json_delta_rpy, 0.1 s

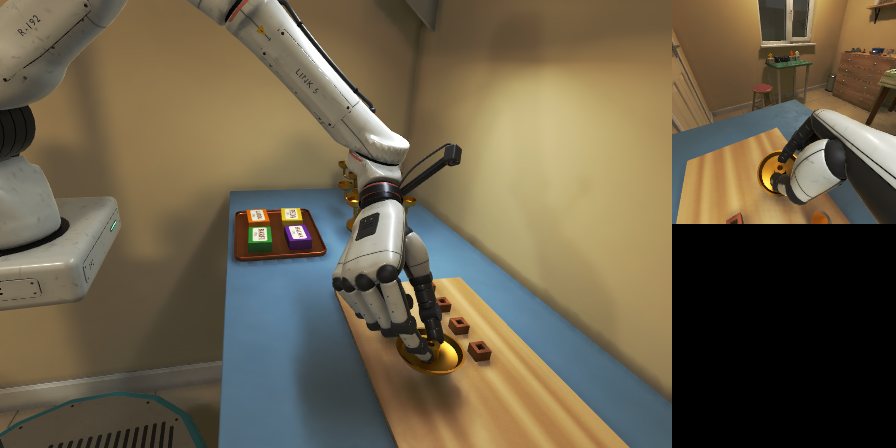R 636 -347 69, 35 -45 -82, -77 -64 2, 8, tips 22 45 176, 23 85 178, 10 64 89, -14 61 79, -31 59 72. Base. Camera 393 -678 392, 29 87 -39, 95 -30 5

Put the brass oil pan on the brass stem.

{"arm": {"position": {"x": 9.8, "y": 16.4, "z": 12.8}, "rotation": {"roll": -0.5, "pitch": 0.2, "yaw": 2.8}, "grip": 0.00, "thumb": {"thumb_x": 0.0, "thumb_y": 2.1, "thumb_z": -1.0}, "index": {"index_x": 0.0, "index_y": -2.0, "index_z": -1.0}}}
